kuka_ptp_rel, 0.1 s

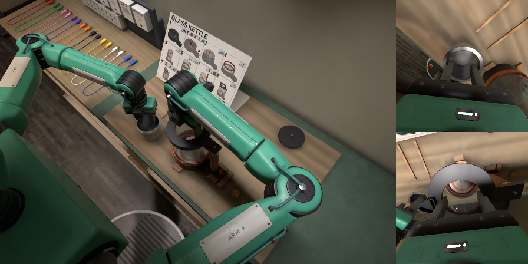R joints 87 21 -82 107 -92 97 -92, 502 -7 201, 0 0 -100, -3 -100 0, 73. L joints 82 50 -92 124 -99 86 -69, 463 190 106, 0 -1 -100, 59 -81 1, 40. Torso joints 624. Base. Camera 217 -350 916, 35 37 -86, 65 -75 -6

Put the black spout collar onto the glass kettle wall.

R: PTP_REL {A1 -0.10, A2 0.02, A3 -0.08, A4 0.01, A5 -0.12, A6 -0.08, A7 -0.01}
R: GRIP(79.6)
